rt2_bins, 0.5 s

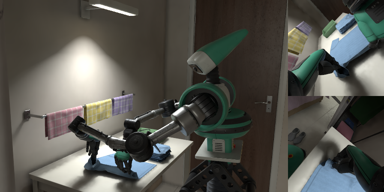R 372 196 872, -1 -25 -97, 9 97 -25, 0, tips 14 41 124, 22 52 126, 2 48 126, -12 47 121, -28 48 109. L 559 208 921, 7 -8 -99, 5 100 -8, 0, tips 13 -51 123, 22 -46 124, 0 -53 128, -13 -47 122, -28 -49 109. Base. Camera -149 1234 1414, 39 -91 -15, -92 -40 1

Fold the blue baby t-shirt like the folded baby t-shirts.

0 127 114 132 168 124 128 255 128 128 128 128 128 128 128 128 128 128 128 128 128 128 128 125 91 138 174 140 122 255 128 128 128 128 128 128 128 128 128 128 128 128 128 128 128 128 128 128
